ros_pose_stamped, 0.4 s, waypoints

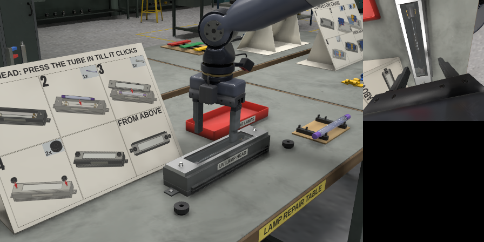R 534 -139 956, 0 0 -100, -85 52 0, 76. Base. Camera 548 700 1316, 7 -93 -37, -100 -7 0
pose: {position: {x: 0.5336, y: -0.1394, z: 0.9560}, orientation: {x: -0.488, y: 0.873, z: -0.001, w: 0.002}}
gripper: {position: 0.0764}
base: {forward: 0.0000, left: 0.0000, turn_left: 0.000}

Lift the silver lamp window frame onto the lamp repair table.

pose: {position: {x: 0.5189, y: -0.1761, z: 0.9361}, orientation: {x: -0.419, y: 0.908, z: 0.002, w: -0.001}}
base: {forward: 0.0001, left: 0.0000, turn_left: 0.000}
